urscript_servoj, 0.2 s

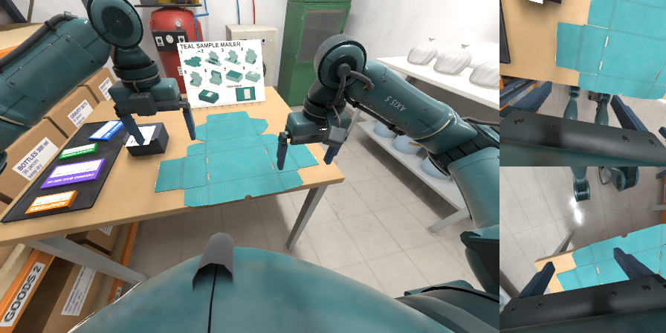R joints 75 46 -56 121 -87 115 -107, 372 -187 153, 0 0 -100, 0 100 0, 110. L joints 88 30 -64 95 90 -115 64, 462 134 197, 0 0 -100, 0 -100 0, 110. Torso joints 305. Base. Camera 109 -12 434, 68 -11 -72, -15 -99 0
servoj([1.3106, 0.8000, -0.9763, 2.1135, -1.5189, 2.0099, -1.8709]) # right
rq_move(0) # right
servoj([1.5299, 0.5307, -1.1122, 1.6634, 1.5754, -2.0101, 1.1256]) # left
rq_move(0) # left
set_torso([0.305])
set_base([0.000, 0.000, 0.0000])

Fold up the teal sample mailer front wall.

rq_move(93) # left
